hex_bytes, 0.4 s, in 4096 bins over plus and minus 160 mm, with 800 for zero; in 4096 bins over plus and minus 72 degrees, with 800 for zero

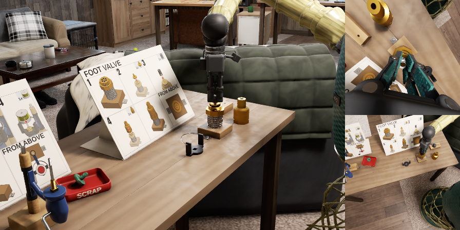R 129 447 1292, 1 100 0, -8 0 -100, 14. Base. Camera 1382, -1 37 93, 100 3 0

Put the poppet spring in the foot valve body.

80380C800800800800912800800800
